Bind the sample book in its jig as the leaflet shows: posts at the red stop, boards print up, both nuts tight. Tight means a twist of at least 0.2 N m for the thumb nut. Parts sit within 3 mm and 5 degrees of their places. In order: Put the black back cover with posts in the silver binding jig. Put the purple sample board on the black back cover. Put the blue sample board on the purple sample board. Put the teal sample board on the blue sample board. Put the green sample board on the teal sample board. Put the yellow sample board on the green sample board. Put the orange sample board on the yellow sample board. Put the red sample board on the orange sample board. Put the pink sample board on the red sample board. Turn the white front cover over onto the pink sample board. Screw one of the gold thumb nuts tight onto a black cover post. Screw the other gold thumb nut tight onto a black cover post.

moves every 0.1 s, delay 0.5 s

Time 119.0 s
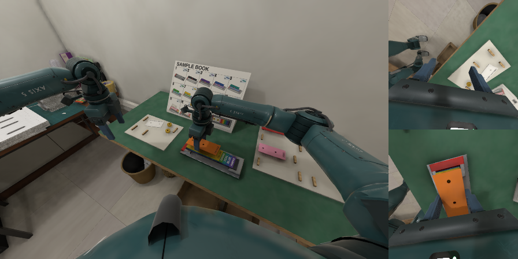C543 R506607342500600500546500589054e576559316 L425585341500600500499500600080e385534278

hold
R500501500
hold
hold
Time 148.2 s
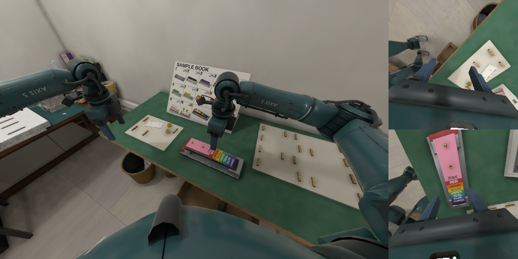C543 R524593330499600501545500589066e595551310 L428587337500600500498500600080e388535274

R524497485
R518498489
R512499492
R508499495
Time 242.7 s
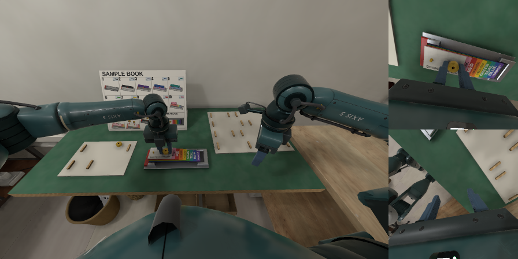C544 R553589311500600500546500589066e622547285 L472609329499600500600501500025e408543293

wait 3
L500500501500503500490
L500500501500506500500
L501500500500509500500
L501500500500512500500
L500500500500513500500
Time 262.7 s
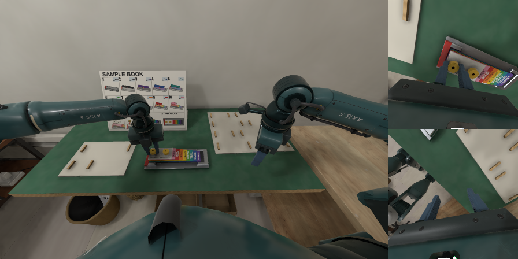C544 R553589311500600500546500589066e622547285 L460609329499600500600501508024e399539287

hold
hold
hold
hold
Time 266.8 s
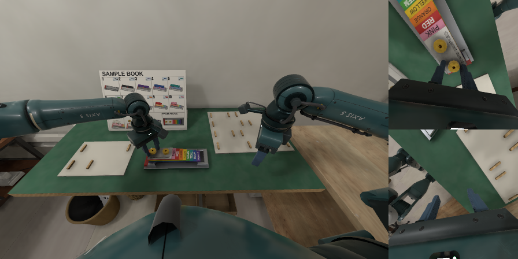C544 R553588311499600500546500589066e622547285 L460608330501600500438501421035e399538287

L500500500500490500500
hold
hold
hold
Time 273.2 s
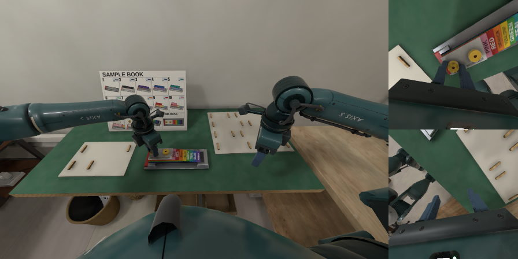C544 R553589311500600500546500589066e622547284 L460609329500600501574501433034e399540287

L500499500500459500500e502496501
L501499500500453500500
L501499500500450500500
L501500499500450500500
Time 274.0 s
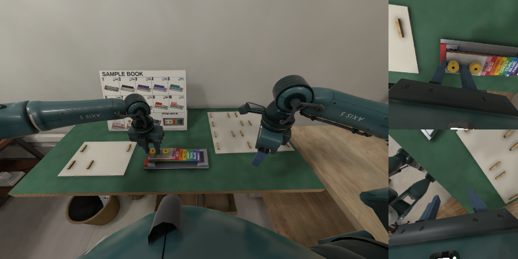C544 R553589311500600500546500589066e622547285 L460608329499600500600501498035e399538287

L500500501500451500500
L500499502500450500500
L500499502500450500500
L500501501500450500500
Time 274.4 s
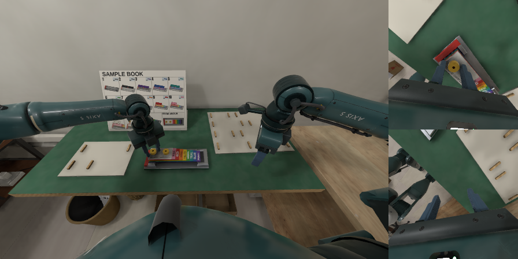C544 R553589311500600500546500589066e622547285 L460609329499600500574501568035e399539287

L499501500500450500500
L499500500500450500500
L500500500500450500500
L500500501500450500500e500497500
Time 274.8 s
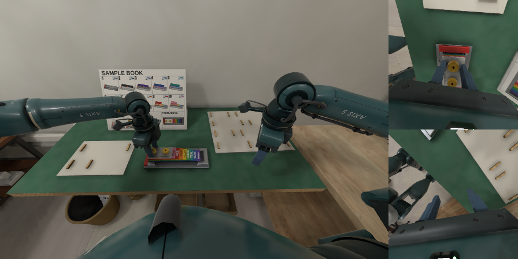C542 R549584315499600500547500588066e617543287 L456604334499600499509501600035e395533294

L499500501500450500500
L499500501500450501500
L500501500500451501500
L500500499501451500500
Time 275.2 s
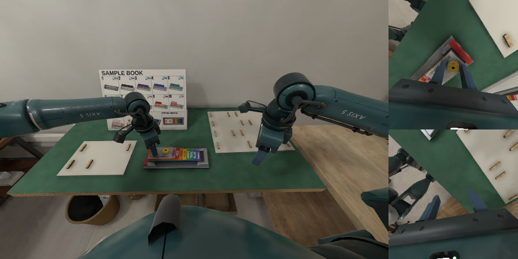C542 R549584315500600500547500588066e617543287 L456604335500600499438501578035e395534294

L500499498500450500500
L500499499500450500500
L500500500500450500500e500497500
L499500500500451500500
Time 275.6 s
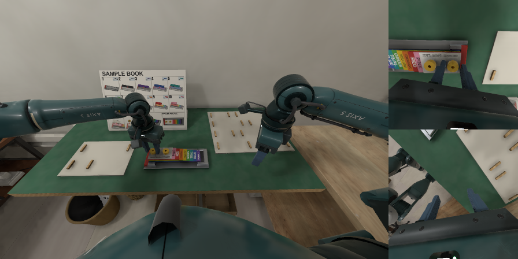C544 R553588311500600500546500589066e622547285 L460608330500600499401501512035e400538288

L499500500500450500500
L500500500500450500500
L500500500500450500500
L500501499500455500500
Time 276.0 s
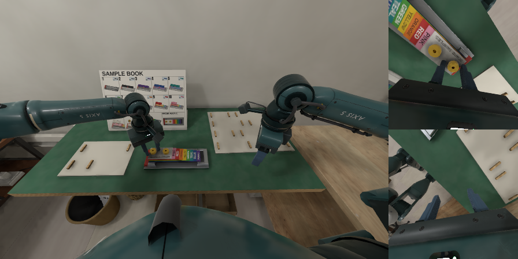C544 R553588311500600500546500589066e622547285 L460608330501600500420501440035e399538287

L500500499500465500500e502497501
L501500500500477500500
L501499500500490500500
hold
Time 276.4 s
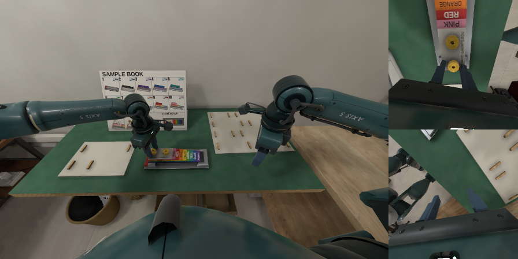C544 R553589311500600500546500589066e622547285 L460608330500600501483501401035e399538287

hold
hold
hold
L500501500
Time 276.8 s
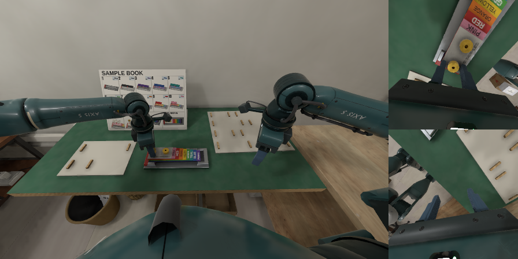C542 R549584315499600500547500588066e617543287 L456604335500600501527501404035e395533294

L500501500500500500496
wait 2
L500500500500500500496
hold
L500500500500500500496
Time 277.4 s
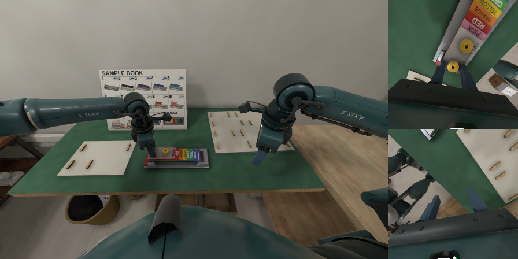C542 R549584315500600500547500588066e617543287 L456604335500600501527501404035e395533294

hold
L500500500500500500496
hold
hold
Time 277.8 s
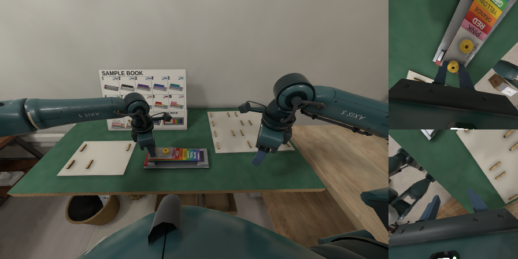C542 R549584315500600500547500588066e617543287 L456604335500600501527501404027e395533294

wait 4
L500500500500511500500
L500500500500525500500
L500500500500537500500
L500500500500545500500
L500500500500549500500
L500501500500550500500
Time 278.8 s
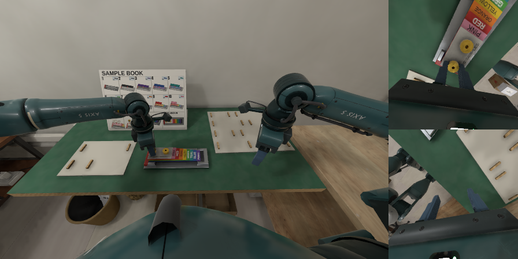C542 R549584315500600500547500588066e617543287 L456604335500600501525501403025e395533294

L500501500500550500500
L500501500500550500500e502498501
L500501500500550500500
L500501500500550500500
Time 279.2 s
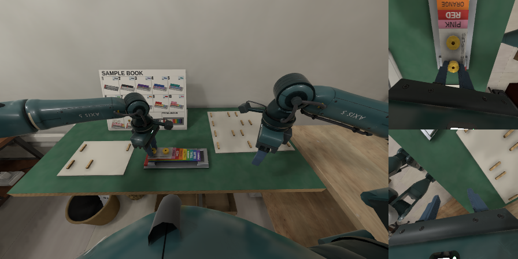C542 R549584315500600500547500588066e617543287 L456604335500600501467501406025e395534294

L500500500500550500500
L500500500500549500500
L500500500500550500500
L500501499500550500500e500498500
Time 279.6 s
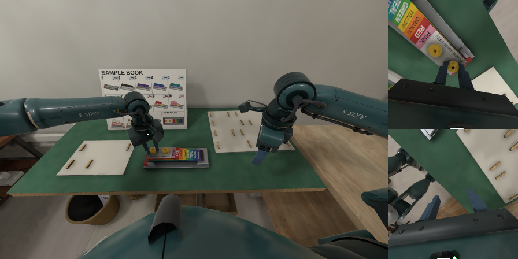C542 R549584315500600500547500588066e617543288 L456604335501600500411501455025e395533294

L499501499500551500500
L499501499500550500500
L499501499500550500500
L500501499500550500500
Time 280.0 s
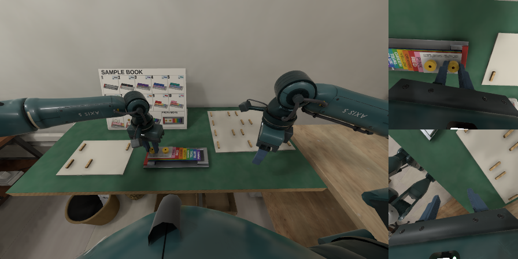C542 R549583315500600500547500588066e617543288 L456603335501600500404501528025e395533294

L499501499499549500500
L499501499499550500500e501499501
L499501499500550500500
L500501499500551500500
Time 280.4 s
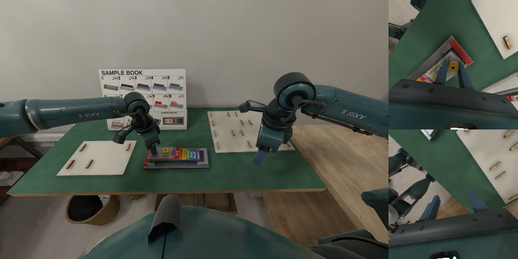C542 R549584315499600500547500588066e617543288 L456604334500600500451501587025e394534294

L500501499500550500500
L500500499500550500500
L500500499500551500500
L501500499500551500500
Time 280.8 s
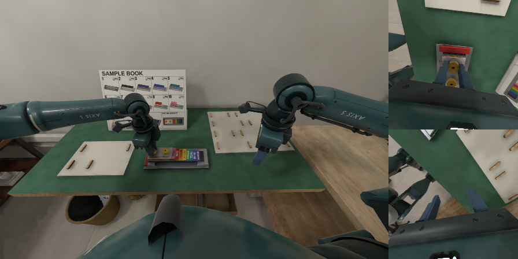C544 R553588311500600500546500589066e622546285 L460608329500600499523501597025e399539287

L500500499500550500500
L500500499500551500500e501498500
L500500499500550500500
L500500499499549500500
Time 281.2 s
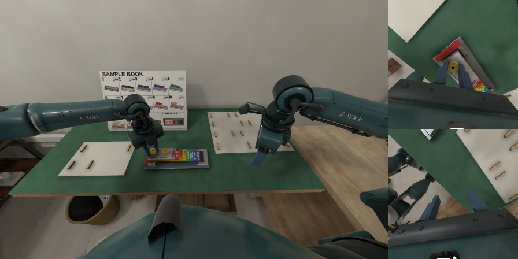C544 R553589311500600500546500589066e622547284 L459609329499600500584500555025e399539287

L500500499499541500500
L500500499500530500500
L500500499500516500500
hold
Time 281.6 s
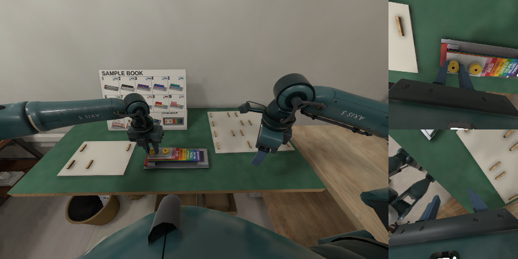C542 R549585315499600500547500588066e617543287 L455604334499600501598501480025e394535293

hold
hold
hold
hold
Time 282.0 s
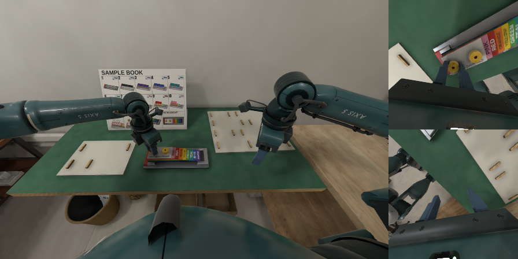C542 R549584315499600500547500588066e617543287 L455604335500600501573501432025e394535293

hold
L501500499500500500515
L501500499500500500510
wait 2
L500500501499494500500
L500500501500482500500
L500500500500469500500e500497500
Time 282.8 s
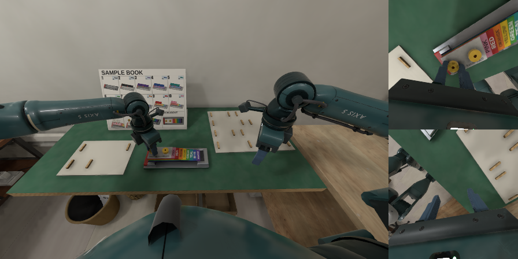C542 R549584315500600500547500588066e617543288 L455604334499600501572501430031e394535293

L500500500500459500500
L500500500500453500500
L501501500500450500500
L501500500500450500500
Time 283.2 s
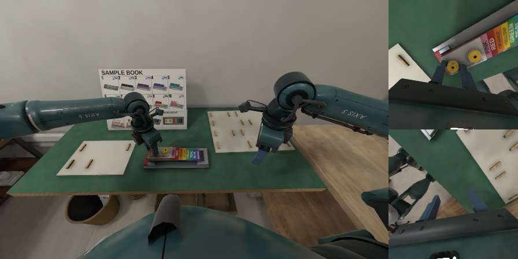C542 R549584315500600500547500588066e617543288 L456604335499600500577501436035e394535294

L500500500500451500500e500497500
L500500500500450500500
L500500500500450500500
L500500500500450500500
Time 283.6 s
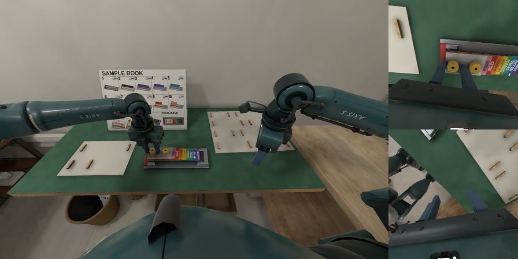C542 R549584315500600500547500588066e617543287 L456604334499600500600501495035e394535294

L500500500500450500500
L500500500500450500500
Re500501500 L500500501500450500500e501497500
L500500501500450500500
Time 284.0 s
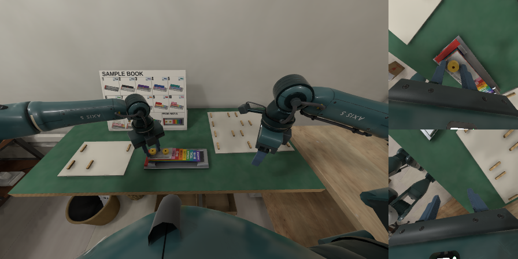C544 R553588311500600500546500589066e622547285 L460609329499600499575501566035e399539287

L500499501500451500500
L500500501500450501500
L500500501500450501500
L500500500500450500500
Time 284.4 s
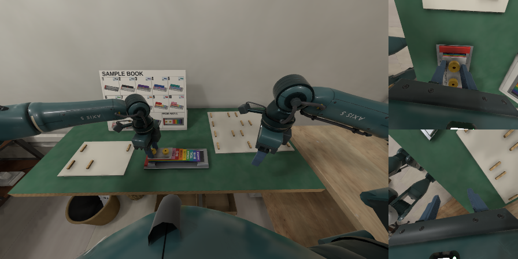C544 R553588311500600500546500589066e622547285 L460609329500600499509501600035e399539287

L500500500500451500500e500498500
L500500500500451500500
L500500501500451500500
L499500500500450500500
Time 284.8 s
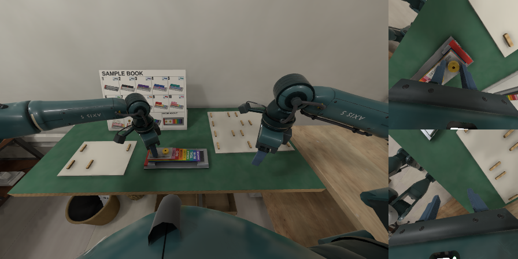C542 R549585315500600500547500588066e617543287 L456605334500600499439501579035e395535294

L499500500500450500500
L499500499500450500500e500498500
L499500500500450501500
L500499500500450501500
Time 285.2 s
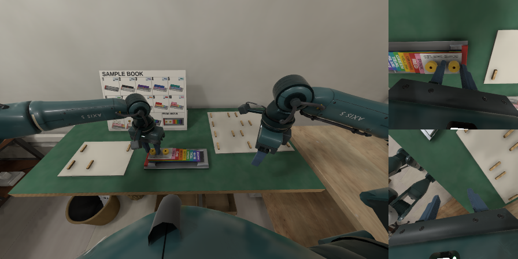C544 R553589311500600500546500589066e622547285 L460609329501600499401501514035e400538288

L500500500500450500500
L500500500500450500500e501497500
L500500499500450500500
L500499499500455500500
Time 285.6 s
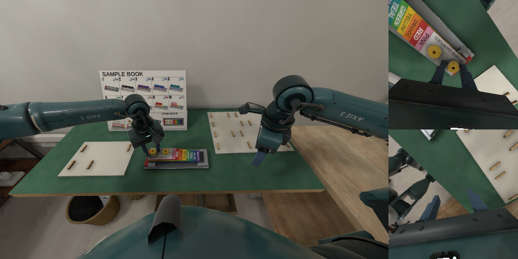C544 R553589311500600500546500589066e622547285 L460609330501600500414501450035e399539287

L499499500500464500500
L499501500500477500500
L500501500500490500500
L500500500
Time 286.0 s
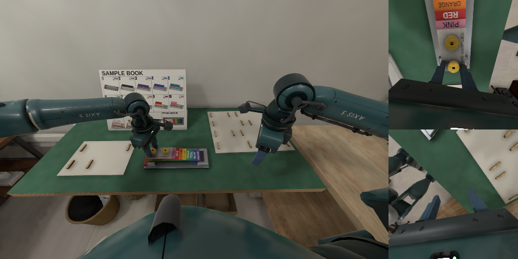C542 R549584315499600500547500588066e617543287 L456605335500600501480501402035e395534294

hold
hold
hold
hold
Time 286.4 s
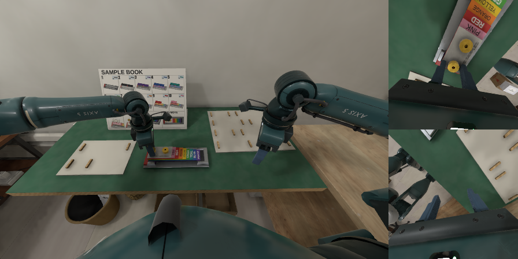C542 R549583315500600500547500588066e617543288 L455603335500600501525501403035e395532294

L500500500500500500496
hold
L501500500500500500496
hold
L500500500500500500496
hold
L499500500500500500496
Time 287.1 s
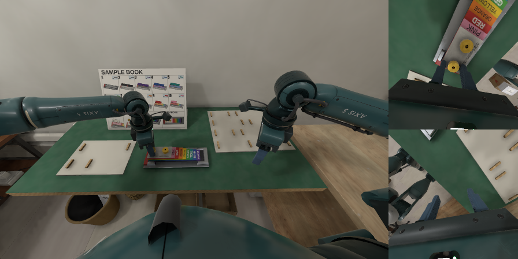C542 R549583315500600500547500588066e617543288 L455603335500600501526501403034e395532294

hold
hold
L500500500
hold
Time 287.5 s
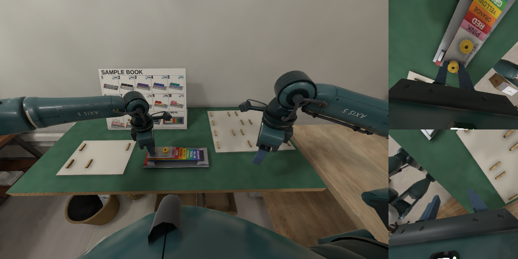C542 R549583315500600500547500588066e617543288 L456603335500600501526501403025e395532294

hold
L500500500500512500500
L500500500500525500500
L500500499500536500500
L500500499500545500500
L500501499500549500500
L500501500500550500500
L501501500500550500500
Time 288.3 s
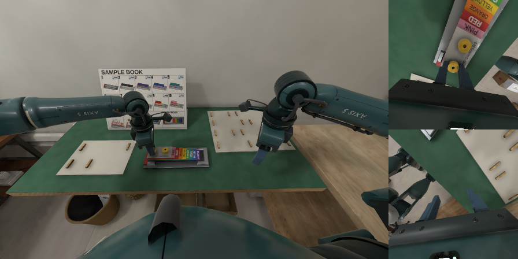C542 R549583315500600500547500588066e617543288 L456603335500600501514501401025e395532294

L501500500500550500500e502498501
L501501500500550500500
L501501501500550500500
L501501501500550500500
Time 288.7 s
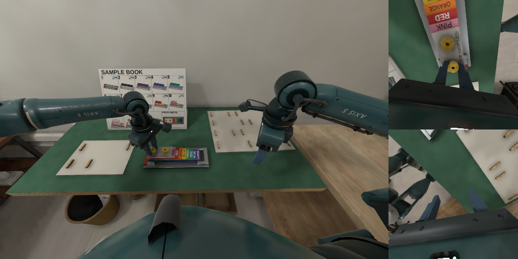C542 R549583315500600500547500588066e617543288 L456603335501600501448501414025e394533293

L501501500500550500500
L501501500500550500500e500498500
L500500500500550500500
L501500500500549500500
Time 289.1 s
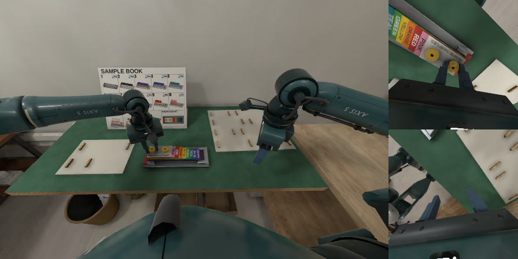C543 R550585314500600500546500589066e619545288 L457605332501600500404501472025e396535290

L501500500500550500500
L500500499500551500500
L500501499500550500500
L500501499499550500500
